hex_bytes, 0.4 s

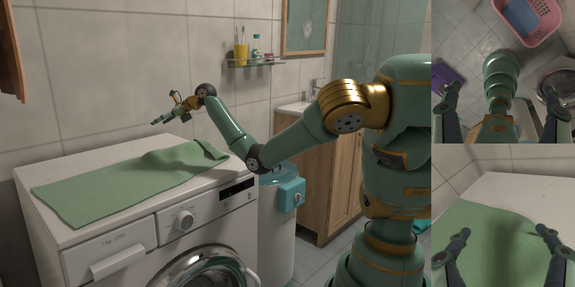R -182 214 916, -86 49 12, 25 20 95, 69, tips 0 -41 97, 0 40 97. L 415 182 324, 0 100 0, -100 0 7, 83, tips 0 50 96, 0 -49 97. Camera 1204, -1 30 95, 100 3 0

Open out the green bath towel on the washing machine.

6FDB596D354479380D28B8008008008008008007FB7FD7FF800800800000800800800800800800
